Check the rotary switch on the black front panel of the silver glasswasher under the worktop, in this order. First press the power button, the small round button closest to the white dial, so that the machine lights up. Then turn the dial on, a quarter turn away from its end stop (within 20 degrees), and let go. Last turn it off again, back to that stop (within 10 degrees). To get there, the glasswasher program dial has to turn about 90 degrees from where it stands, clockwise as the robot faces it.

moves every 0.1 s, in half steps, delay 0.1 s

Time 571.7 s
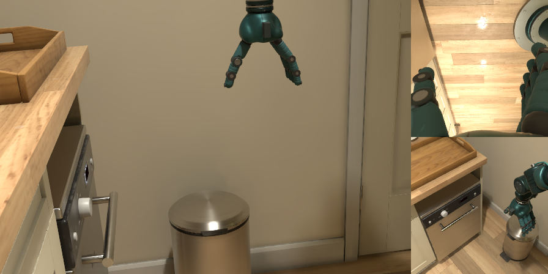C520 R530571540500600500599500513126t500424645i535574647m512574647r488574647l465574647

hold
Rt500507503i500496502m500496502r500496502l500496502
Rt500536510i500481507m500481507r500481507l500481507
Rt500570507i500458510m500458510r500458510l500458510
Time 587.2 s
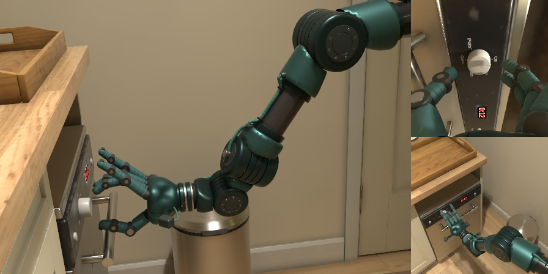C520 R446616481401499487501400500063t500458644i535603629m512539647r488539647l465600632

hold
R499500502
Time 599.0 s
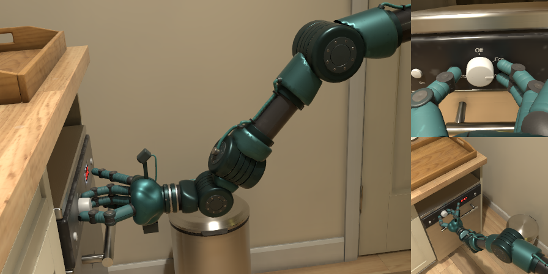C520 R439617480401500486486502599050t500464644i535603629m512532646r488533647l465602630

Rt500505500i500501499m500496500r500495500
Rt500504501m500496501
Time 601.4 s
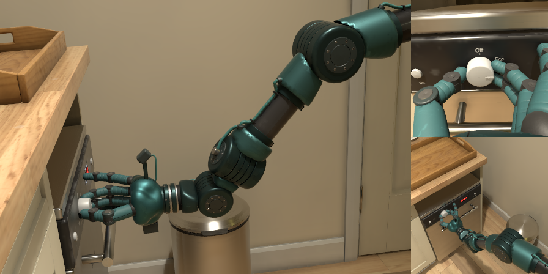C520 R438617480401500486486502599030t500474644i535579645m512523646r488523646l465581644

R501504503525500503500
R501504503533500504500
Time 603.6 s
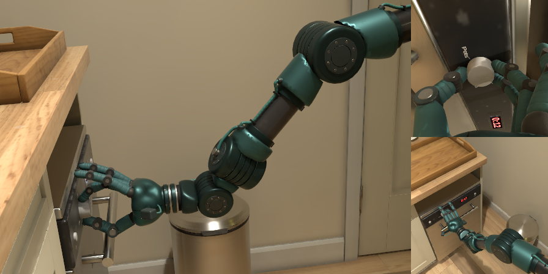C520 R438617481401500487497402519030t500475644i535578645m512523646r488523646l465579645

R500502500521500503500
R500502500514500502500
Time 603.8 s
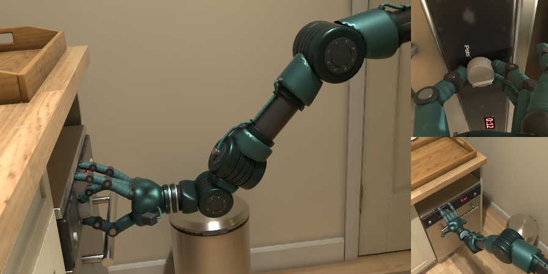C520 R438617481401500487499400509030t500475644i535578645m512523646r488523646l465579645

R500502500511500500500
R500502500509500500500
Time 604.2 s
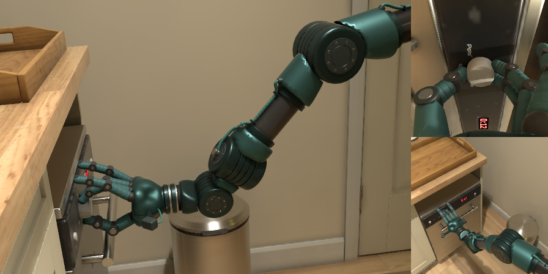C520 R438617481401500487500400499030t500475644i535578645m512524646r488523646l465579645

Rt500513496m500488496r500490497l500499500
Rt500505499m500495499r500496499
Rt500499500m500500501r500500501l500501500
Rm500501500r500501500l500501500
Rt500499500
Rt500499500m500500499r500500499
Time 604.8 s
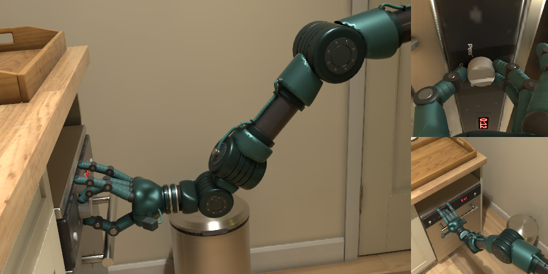C520 R439617481401500487500400499033t500474644i535578645m512525647r488525647l465579645

Rt500497500m500501500r500501500
Rt500493500i500506497m500505500r500506500l500505497
Rt500490500i500515492m500510500r500511500l500514492
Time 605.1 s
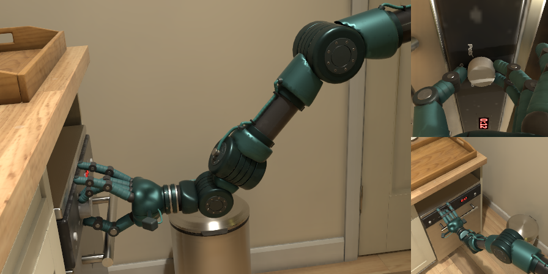C520 R438617481401500487500400499036t500473644i535578645m512527647r488526647l465579645

Rt500489501i500517490m500512500r500512500l500514492
Rt500491500i500515490m500507500r500507500l500513491
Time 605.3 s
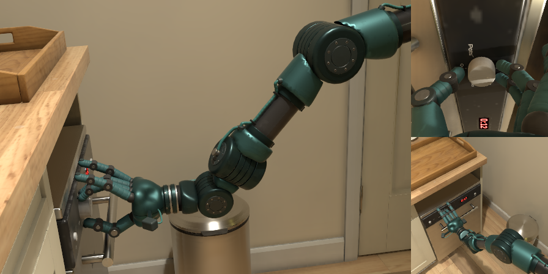C520 R438617481401501487500400499047t500468644i535588640m512533647r488533647l465587640

Rt500494500i500511492l500511492
Ri500507494l500509493
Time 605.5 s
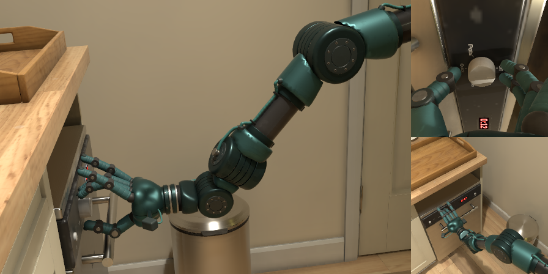C520 R438617481401501487500400499056t500463644i535596634m512537647r488537647l465594635

Ri500504497
Ri500501499
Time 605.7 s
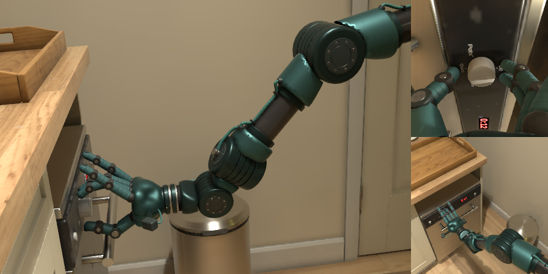C520 R438617481401501487500400499058t500461644i535601631m512537647r488538647l465600631

R502498501i500503497
R504498502l500501499
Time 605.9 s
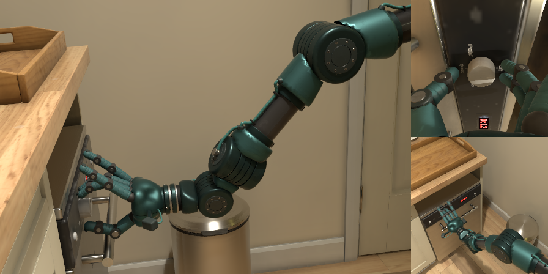C520 R438617481401501487500400499058t500461644i535600631m512537647r488538647l465601630

R510498502501500498500
R516498503i500503497
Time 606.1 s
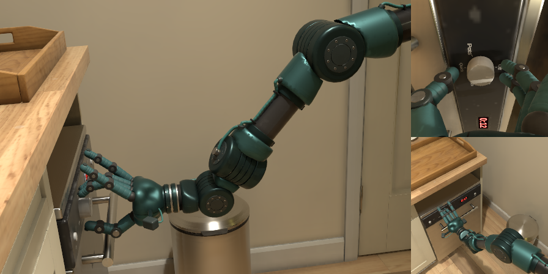C520 R439617481401501487499400499059t500461644i535600631m512537647r488538647l465602630

R523496502501500498500
R528496502500500496500
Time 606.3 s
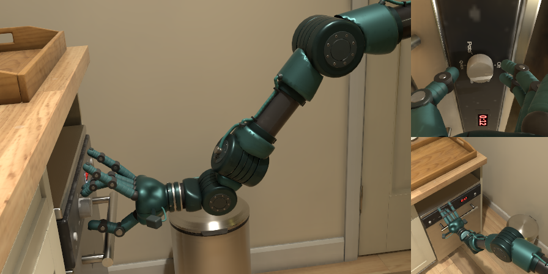C520 R441617481401501487499400499059t500461644i535600632m512537647r488538647l465602629

R531494503501500494500
R535492505501500494500
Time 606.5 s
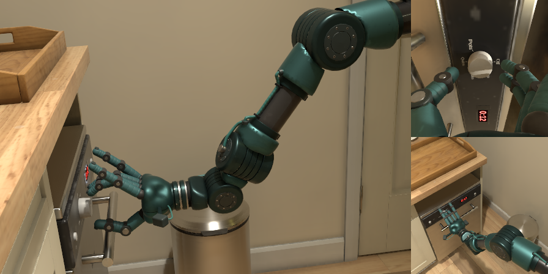C520 R444616481401503487497400499059t500461644i535600632m512537647r488538647l465602629

R540492505501500494500
R541488506501500494500t500499500m500501500r500501500
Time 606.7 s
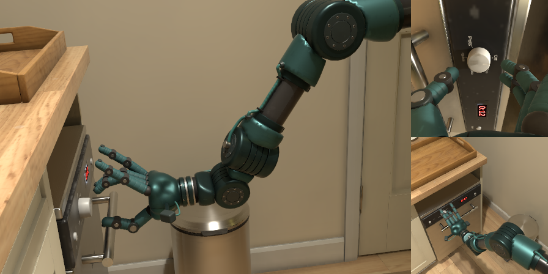C520 R448616482401505487495400499059t500461644i535600632m512537647r488538647l465602629

R546486505501500494500t500495500m500504500r500504500
R548488506501500494500t500499500m500501500r500501500
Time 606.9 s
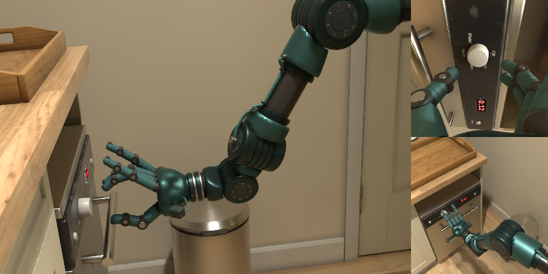C520 R451615482401507487493400499059t500461644i535600632m512538647r488538647l465602629

R548488506500500491500t500496500m500503500r500503500
R545484507501500492500t500499500m500501500r500501500
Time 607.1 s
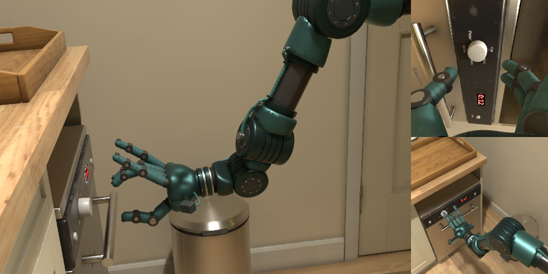C520 R456614483401509487491400498063t500459644i535600632m512539647r488540647l465602629

R543480506501500492500t500495500m500504500r500504500
R541482506501502494500t500499500m500501500r500501500
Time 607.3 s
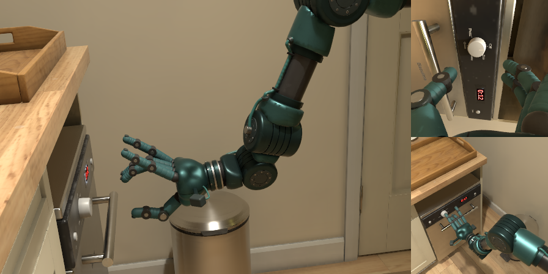C520 R462612484402513487487401498064t500458644i535600632m512540647r488540647l465602629

R540480505499502493500t500496500m500504500r500504500
R536480503501500494500t500499500m500501500r500501500
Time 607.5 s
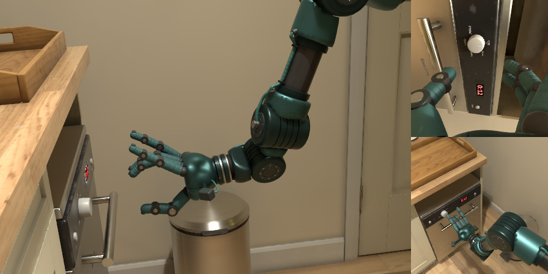C520 R465610484402515487485401498067t500457644i535600632m512542647r488542647l465602629

R532478506501500494500t500495500m500504500r500504500
R529484504t500499500m500501500r500501500
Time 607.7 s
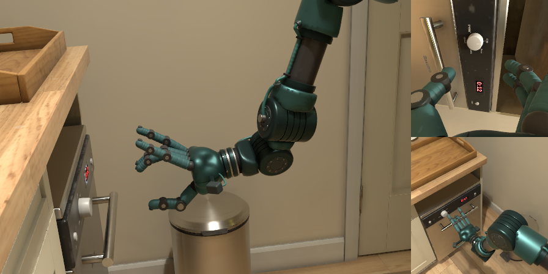C520 R469608485402517487483401498069t500456644i535600632m512543647r488543647l465602629

R523486504500500496500t500495500m500504500r500504500
R518490504t500499500m500501500r500501500
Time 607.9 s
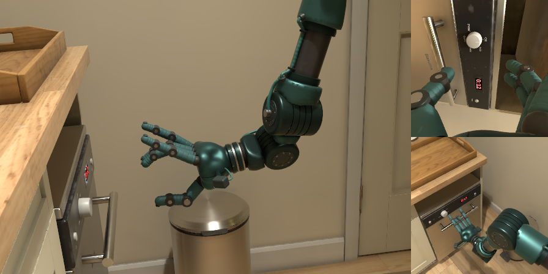C520 R473606485403519487481402498072t500454644i535600632m512544647r488545647l465602629

R512490503501500498500t500495500m500504500r500504500
R509494500501500498500t500493500m500506500r500506500
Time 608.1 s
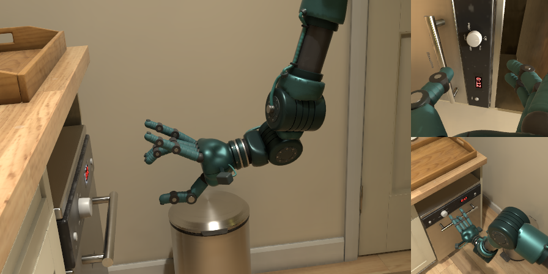C520 R474605486403520487480402498075t500453644i535600632m512546647r488546647l465602629

R504498500t500490500m500509500r500509500
Rt500488500m500511500r500511500
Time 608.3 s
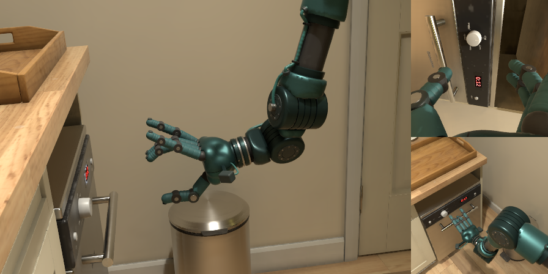C520 R475604486403521487480402497079t500451644i535600632m512548647r488548647l465602629

Rt500487500m500511500r500511500
Rt500486500m500511500r500511500
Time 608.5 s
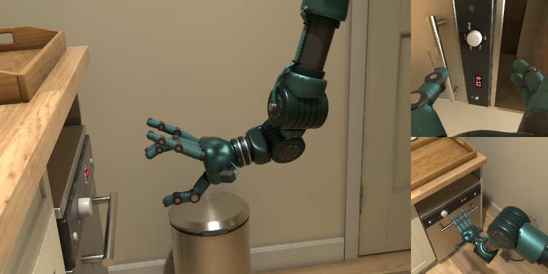C520 R476604486403521487479402498095t500443645i535600632m512557647r488557647l465602629

Rt500486500m500511500r500511500
Rm500511500r500511500
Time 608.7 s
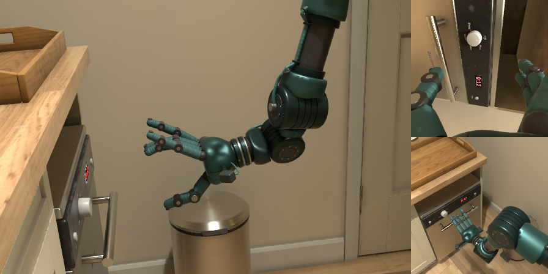C520 R476604486403521487479402498109t500436645i535600632m512564647r488564647l465602629

Rt500491500m500508500r500508500
hold
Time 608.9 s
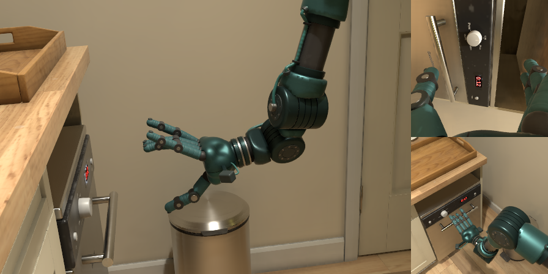C520 R476604486403521487479402498123t500430645i535600632m512571647r488571647l465602629

Rt500496500r500501500
Rt500497500
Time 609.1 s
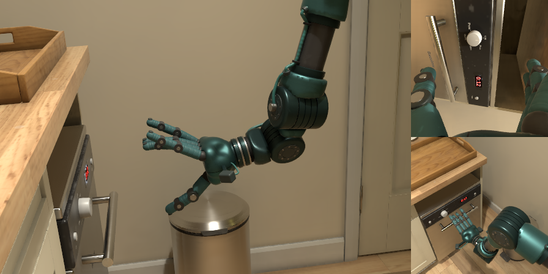C520 R476604486403521487479402498126t500426645i535600632m512574647r488574647l465602629

hold
hold
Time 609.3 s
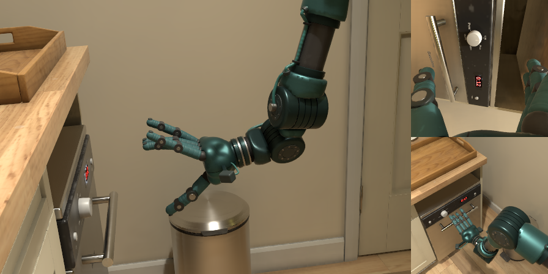C520 R476604486403521487479402498126t500424645i535600632m512574647r488574647l465602629

hold
hold
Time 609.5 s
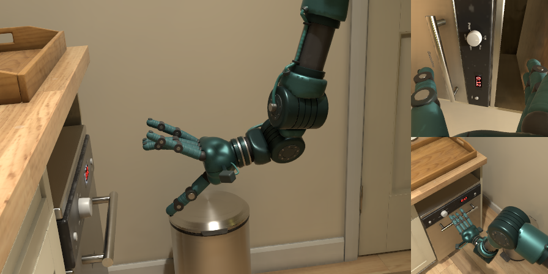C520 R476604486403521487479402498126t500423645i535600632m512574647r488574647l465602629

hold
hold
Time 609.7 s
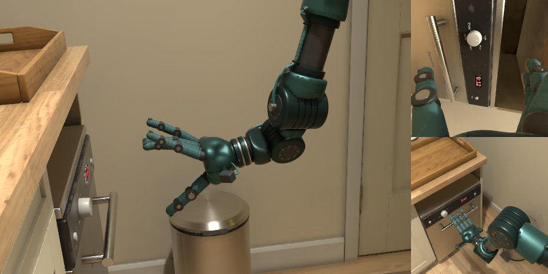C520 R476604486403521487479402498126t500423645i535600632m512574647r488574647l465602629

hold
hold
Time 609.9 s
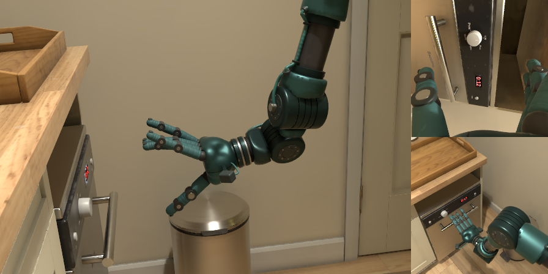C520 R476604486403521487479402498126t500424645i535600632m512574647r488574647l465602629

hold
